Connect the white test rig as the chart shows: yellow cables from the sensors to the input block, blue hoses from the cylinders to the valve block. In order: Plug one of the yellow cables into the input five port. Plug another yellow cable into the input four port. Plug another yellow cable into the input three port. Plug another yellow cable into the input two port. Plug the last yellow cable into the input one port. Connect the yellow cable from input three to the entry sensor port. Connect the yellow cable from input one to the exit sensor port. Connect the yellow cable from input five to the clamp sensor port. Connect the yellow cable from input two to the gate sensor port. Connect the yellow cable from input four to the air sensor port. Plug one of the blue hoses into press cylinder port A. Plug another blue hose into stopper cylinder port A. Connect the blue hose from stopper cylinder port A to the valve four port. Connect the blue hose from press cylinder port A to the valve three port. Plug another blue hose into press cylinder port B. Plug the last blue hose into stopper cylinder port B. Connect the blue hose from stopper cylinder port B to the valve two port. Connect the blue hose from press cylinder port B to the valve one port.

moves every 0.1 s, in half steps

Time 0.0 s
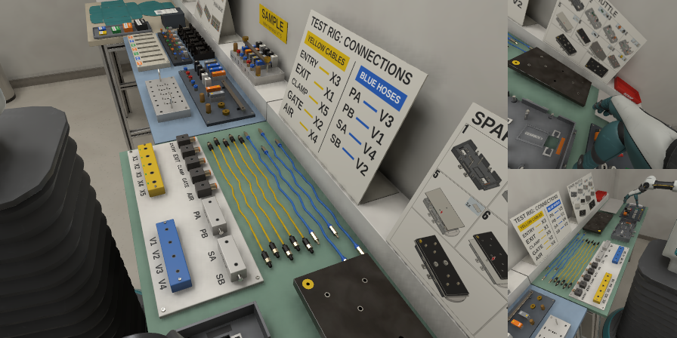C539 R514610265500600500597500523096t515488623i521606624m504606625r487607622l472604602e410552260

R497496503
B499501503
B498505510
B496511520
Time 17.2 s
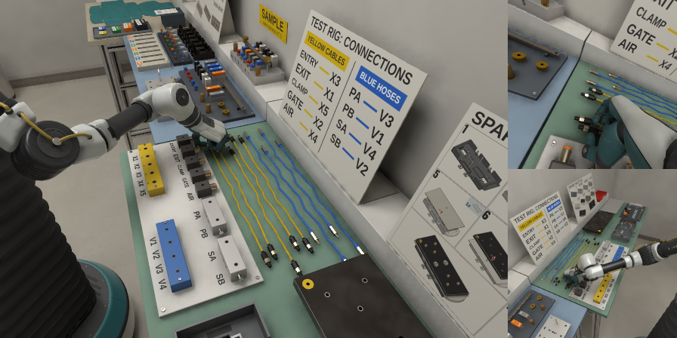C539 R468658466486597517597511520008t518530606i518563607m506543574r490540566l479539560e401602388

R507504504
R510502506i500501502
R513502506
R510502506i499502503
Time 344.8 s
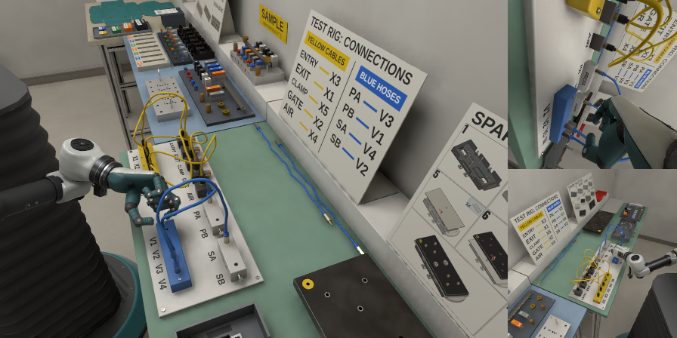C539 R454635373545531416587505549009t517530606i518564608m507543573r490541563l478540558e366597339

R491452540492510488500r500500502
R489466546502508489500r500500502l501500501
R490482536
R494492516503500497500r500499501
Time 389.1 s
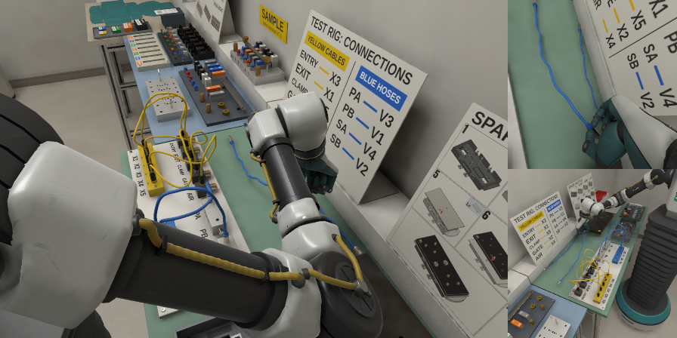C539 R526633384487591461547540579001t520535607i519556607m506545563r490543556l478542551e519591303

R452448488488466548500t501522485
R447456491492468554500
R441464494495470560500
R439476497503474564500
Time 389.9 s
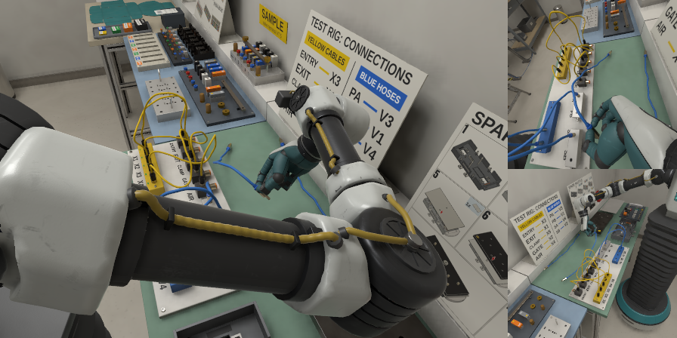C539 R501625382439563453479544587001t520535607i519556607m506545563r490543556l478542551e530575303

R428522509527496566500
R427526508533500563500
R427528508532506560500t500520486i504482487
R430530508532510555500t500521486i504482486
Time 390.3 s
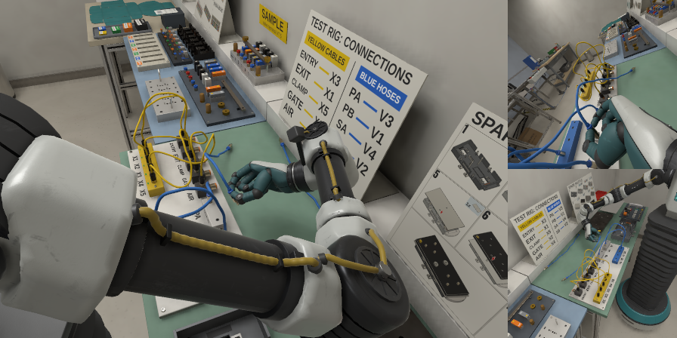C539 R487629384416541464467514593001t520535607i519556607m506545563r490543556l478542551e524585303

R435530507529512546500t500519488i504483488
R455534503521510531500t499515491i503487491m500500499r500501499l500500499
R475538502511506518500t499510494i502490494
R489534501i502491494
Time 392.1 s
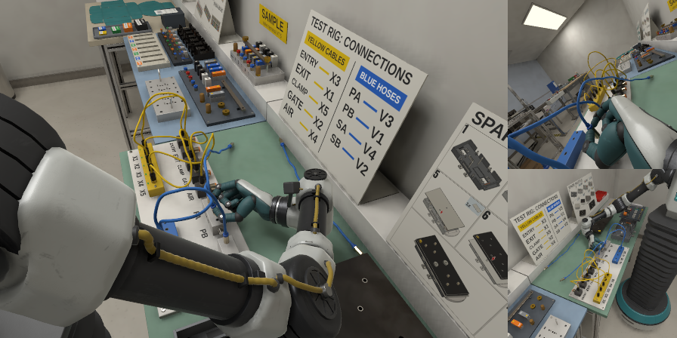C539 R478640386408529473468483593001t520535607i519556607m506545562r490544555l478542550e511598307

R498508499
R498508499
R498508499
R497506500
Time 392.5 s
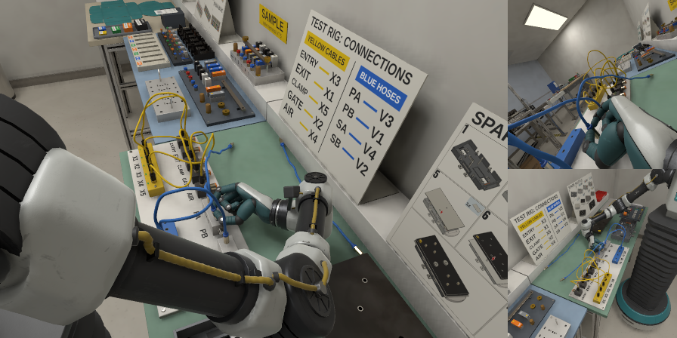C539 R478642386408529473468483593001t520535607i519556607m506545562r490544555l478542550e509599309

R497502500t498510494m500500501l501500501
R500500500
R503500500
R503502500t498511494i502489493
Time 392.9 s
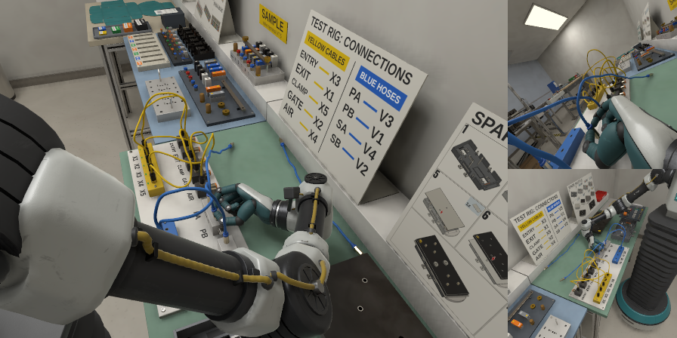C539 R478643386408529473468483593001t520534607i519556607m506545563r490544556l478542551e509599309

R503502500t499514493i503487492
R502502501t499516491i502486491
R502500504t499518489i501484489
R502502501t500520487i504482486
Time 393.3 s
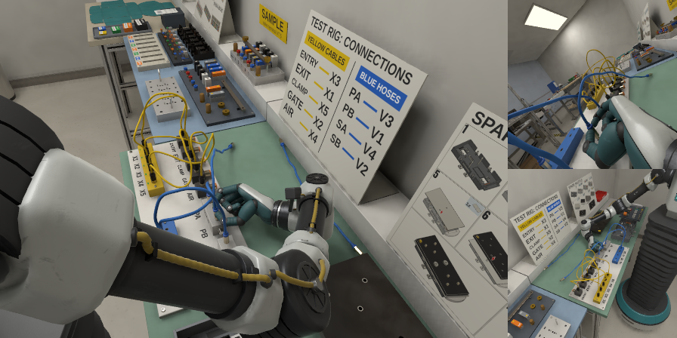C539 R479643386408529473468483593001t520535607i519556608m506545563r490544556l478542551e508599310

Rt500522485i505481484
hold
Ri504481485
hold
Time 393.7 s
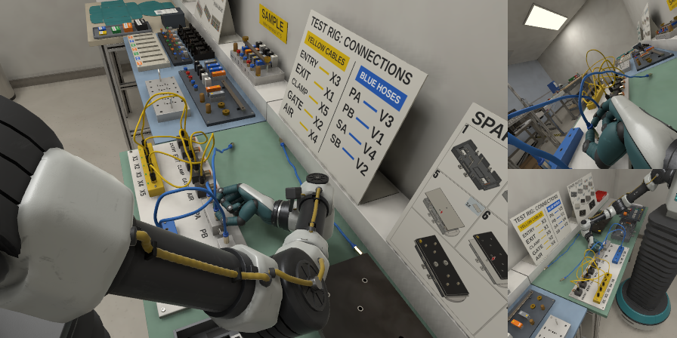C539 R479643386408529473468483593001t520535607i519556607m506545563r490544556l478542551e508599311

hold
R501502498503500500500t500524483i505479483
R501504498504500501500i505478482
R501506498504500501500t500525482
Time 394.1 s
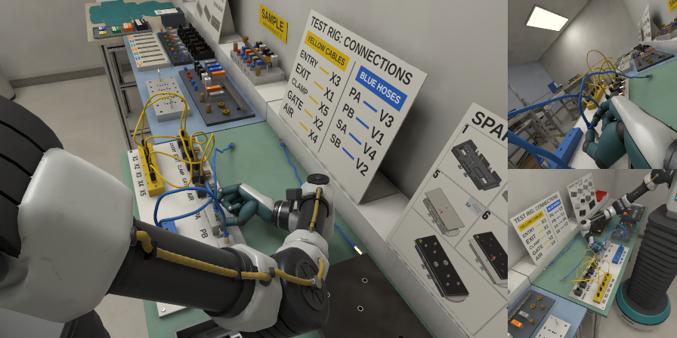C539 R479644386408528474468481593001t520535607i519556607m506545563r490544556l478542551e508599311

R503510497504500501500
R501512496506500500500
R501514496506500500500
R501516496504500501500
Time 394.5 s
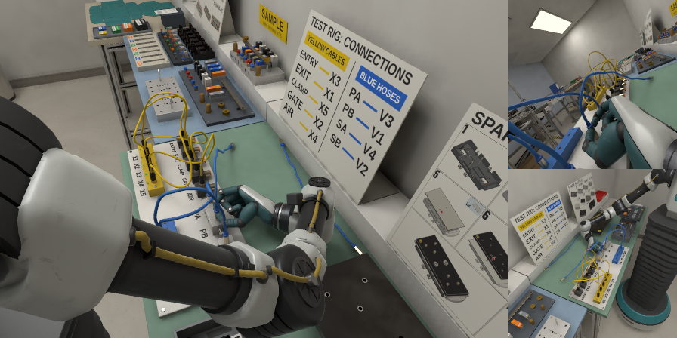C539 R479645386408529475468477592000t521536607i519556607m506545563r490544556l478542551e507599312

R501518496504500501500
R501520496503500500500
R501520496501500498500t499524482i505478483
R501516496500500500500
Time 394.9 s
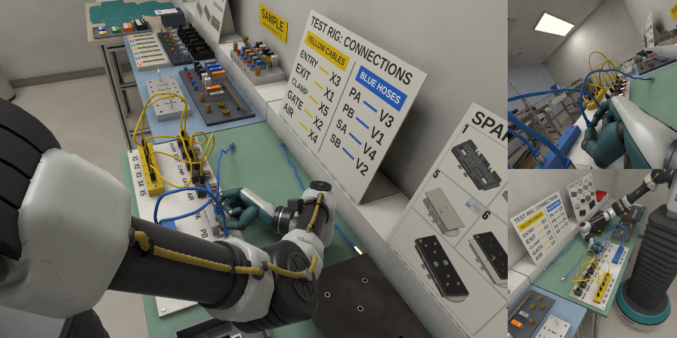C539 R479646386407528475468474591000t523537606i519556608m506545563r490544556l478542551e506600315

hold
hold
hold
hold
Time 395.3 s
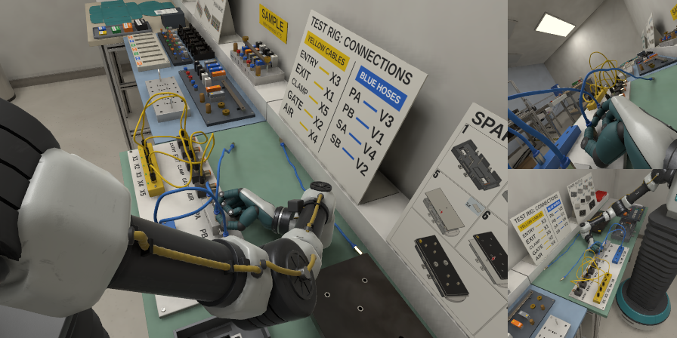C539 R479647386407528476468473591000t524537606i519557608m506545563r490544556l478542551e506600315

R500504497t498513492i503487492
R498500499t499500500i500499500
R497496500t500498500i500502500
R496492502t500495501i500504500
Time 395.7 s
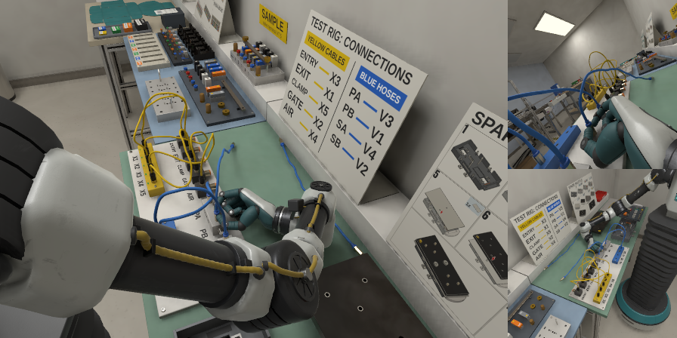C539 R479647386407529475468474591001t524536607i518558608m506545563r490544556l478542551e506600314

R497490503t499493501i500507500m500499503r500499502l500499501
R505488504t495493501i499506500m500499506r500498505l501498505
R526482507500500497500t494497499i499503500m500500506r500499503l500499503
R550472512502500491500m500500506r500498505l501499505
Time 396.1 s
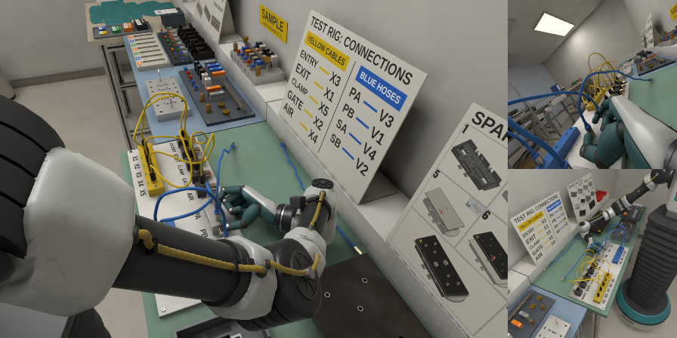C539 R481645387407529475468474591010t520529607i518564608m506544568r490542560l478540554e507599315

R565476517509500471500t498501499m500499505r500500504l500499504
R565484517517500451500t499501500m500500502
R562490517521500433500m500500502r500500502l500499502
R561492516524500430500m500500502
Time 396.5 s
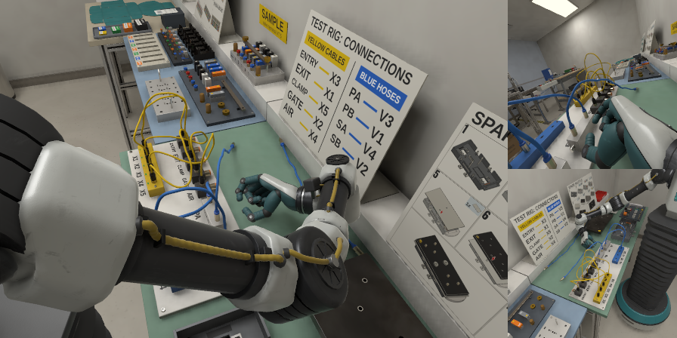C539 R494643391419555479461477589009t518530606i518564608m506544572r490542564l478539558e514593313

R561492516525498429500r500499501l501500501
R561494516527498430500r500499501
R559496517527498430500r500499501
R559500517528498432500r500500501
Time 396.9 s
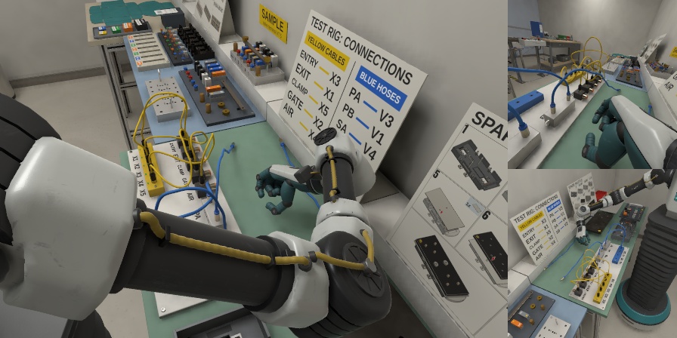C539 R508644394454589491450483585009t518530607i518564608m506543574r490540565l479539559e522586305

R559500517528498432500r500500501
R562502517530496433500
R562504517531496434500
R565508520535498435500
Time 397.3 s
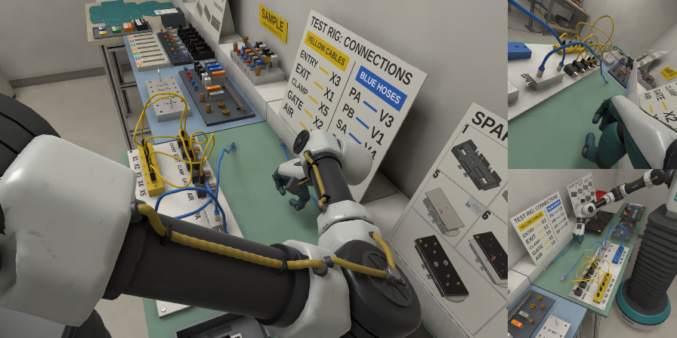C539 R522645399497600509442491581009t518530607i518564608m506543574r490540566l479539559e525583299

R567510521538500435500
R568512520540500436500
R563510516537500442500
R559508512535498445500
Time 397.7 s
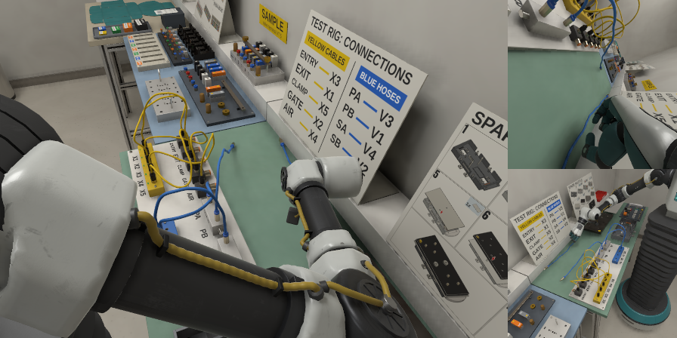C539 R537647404537587533439495579009t518530607i518564608m506543574r490540566l479539559e523587293

R549508508530498454500
R537506503523498462500
R526504501517498472500
R514502499510498479500
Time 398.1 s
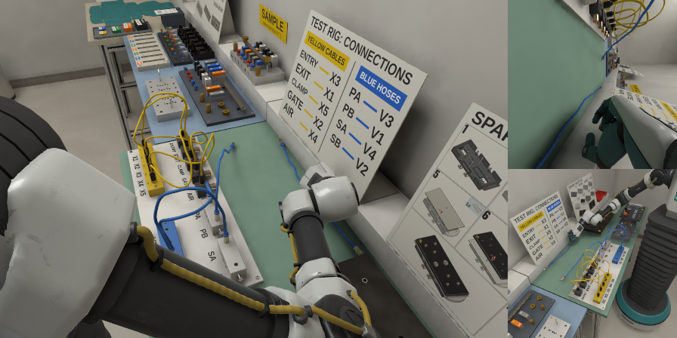C539 R546647405556568547437499578009t518530607i518564608m506543574r490540566l479539559e518593290

R506500500
R500498500501500496500
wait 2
R498498499
hold
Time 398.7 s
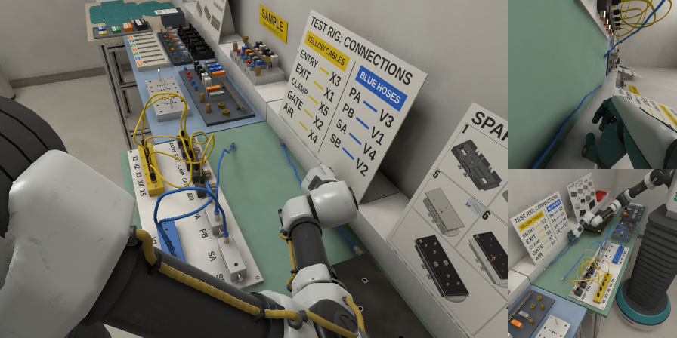C539 R547648406559564549437500577009t518530607i518564608m506543574r490540566l479539559e517594289

hold
R490516496
R484536494
R487544497
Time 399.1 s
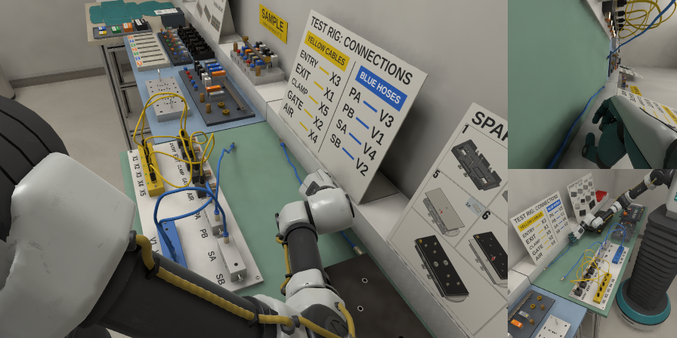C539 R546652405559564549437500577009t518530607i518564608m506543574r490540566l479539559e515597290

R497534500
R503524503
R502518501
R497512500
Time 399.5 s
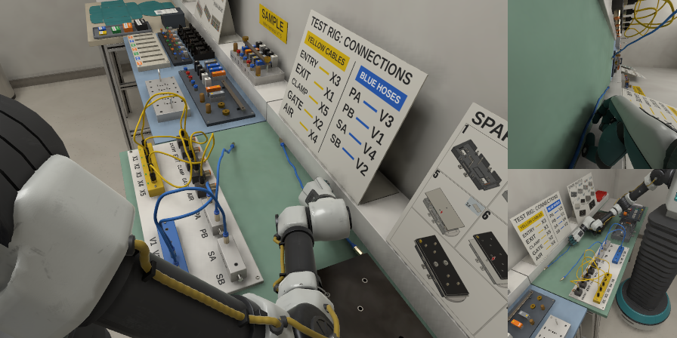C539 R546658405559564549437500577009t518530607i518564608m506543574r490540566l479539559e511600292

R493506496
R487502494
R479500490
R468500485
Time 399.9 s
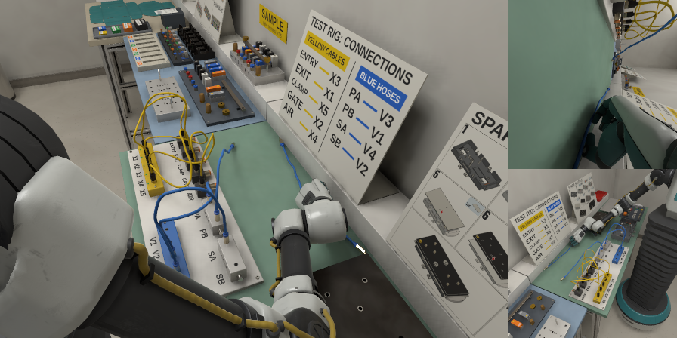C539 R544658405559564549436500577009t518530607i518564608m506544574r490540566l479539559e510601291

R458500482
R452500479
R451500481
R451500481
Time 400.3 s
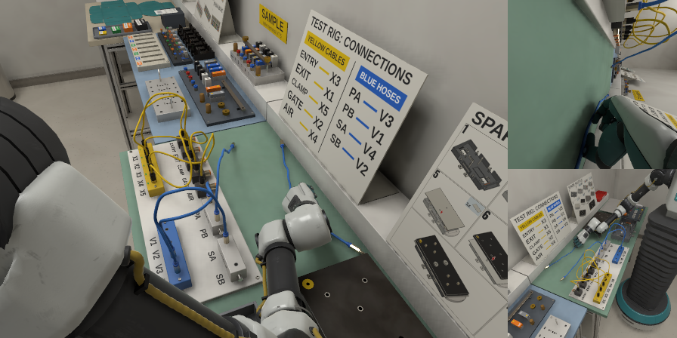C539 R536658401559564549437500577009t518530607i518564608m506544574r490540566l479539559e508603286

R451500481
R452500479500498500500
R453500480
R468492485
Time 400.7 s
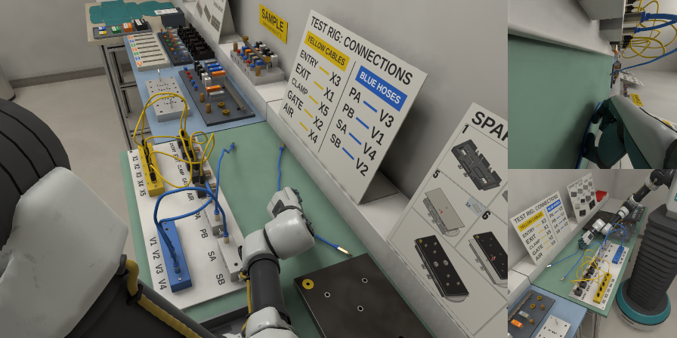C539 R527658398559564549436499577009t518530607i518564608m506544574r490540566l479539559e504604281

R484482494
R497470500
R503462503
R503464503
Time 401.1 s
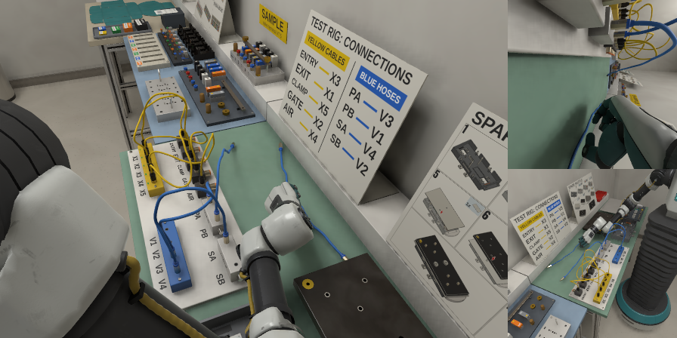C539 R527653397559564549436500577009t518530607i518564608m506544574r490540566l479539559e507602279

R502472501
R499484502
hold
hold
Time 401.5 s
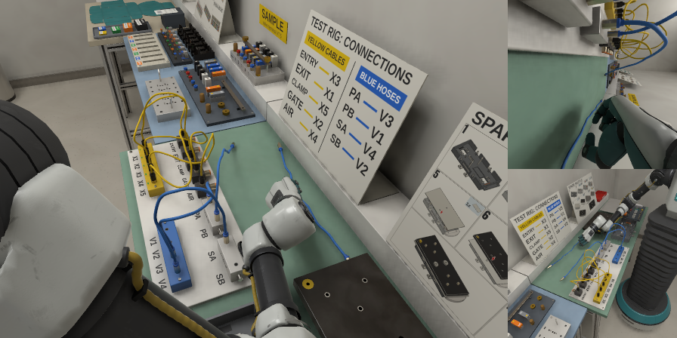C539 R527650398559564549436500577009t518530607i518564608m506544574r490540566l479539559e509600279

hold
hold
hold
hold
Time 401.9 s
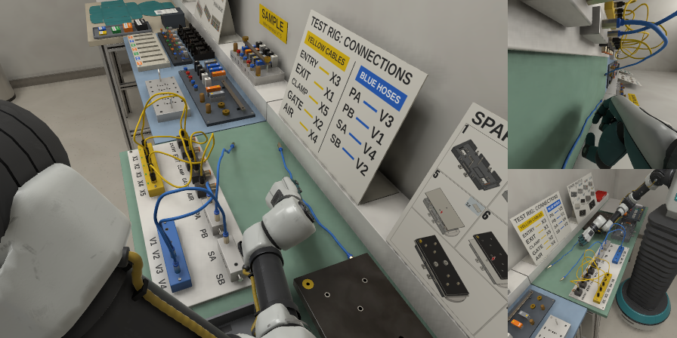C539 R527650398559564549436500577009t518530607i518564608m506544574r490540566l479539559e509600279

R499498502
hold
hold
hold
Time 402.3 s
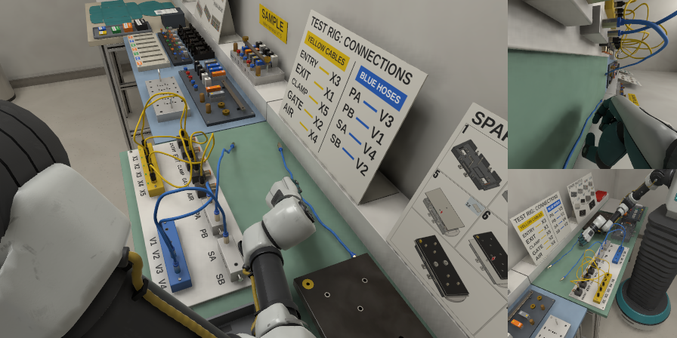C539 R527650398559564549436500577009t518530607i518564608m506544574r490540566l479539559e509600279

hold
hold
hold
hold
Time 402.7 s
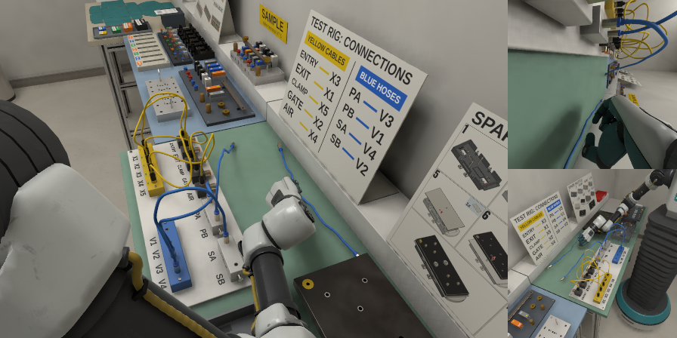C539 R527650398559564549436500577009t518530607i518564608m506544574r490540566l479539559e509600279

hold
R504496493495514506500
R509496484490530515500
R514494475489544519500
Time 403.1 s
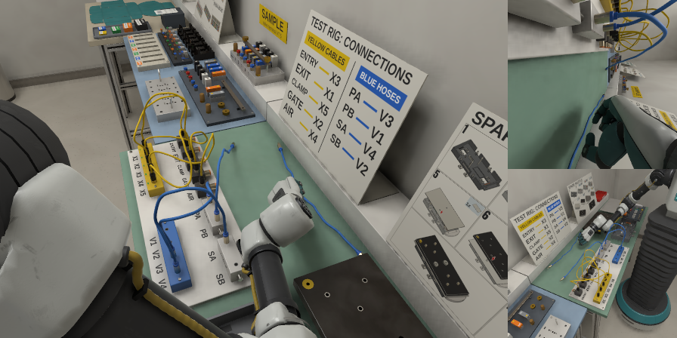C539 R528650395560570539446499584009t518530607i518564608m506544574r490540566l479539559e509600279

R519494469489554522500
R521492467493560523500
R522492466497564524500
R522494466500566524500
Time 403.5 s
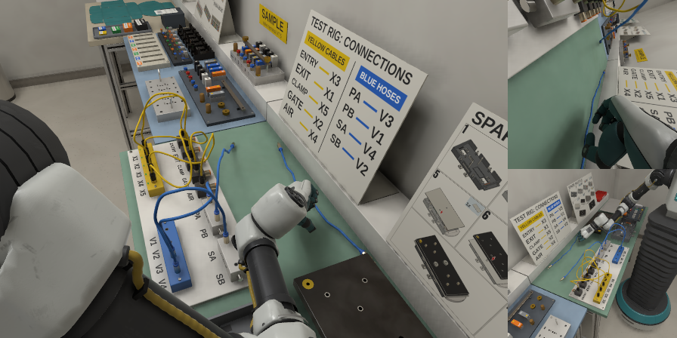C539 R533650388558581512483497599009t518530607i518564608m506544574r490540566l479539559e510600279

R522494466502566523500
R523494467503566521500
R523496467503566521500
R525496466504566520500
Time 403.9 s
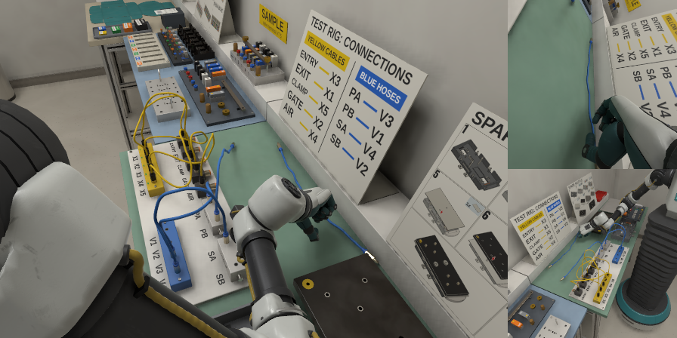C539 R537650380545589491528496596009t518530607i518564608m506544574r490540566l479539559e510600281

R523496464504566517500
R522496466504562514500
R519496472502556513500
R515494476502546510500
